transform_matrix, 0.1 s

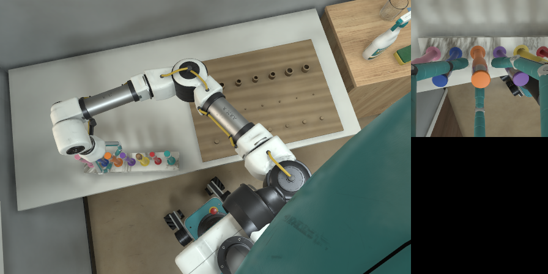R 467 143 146, -1 -4 -100, -92 -40 3, 40, tips 0 -26 199, 23 14 199, -22 13 199. Base. Camera 91 1 1212, 20 -16 -97, -62 -79 0
matrix: 0.399 -0.917 -0.012 0.467 -0.916 -0.398 -0.042 0.143 0.033 0.027 -0.999 0.146; gripper: 0.040; thumb: 0.000 -0.026 0.199; index: 0.023 0.014 0.199; middle: -0.022 0.013 0.199
base: 0.000 0.000 0.000

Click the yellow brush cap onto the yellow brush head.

matrix: 0.399 -0.917 -0.011 0.467 -0.916 -0.398 -0.042 0.143 0.034 0.027 -0.999 0.146; gripper: 0.043; thumb: 0.000 -0.028 0.199; index: 0.024 0.014 0.199; middle: -0.023 0.014 0.199
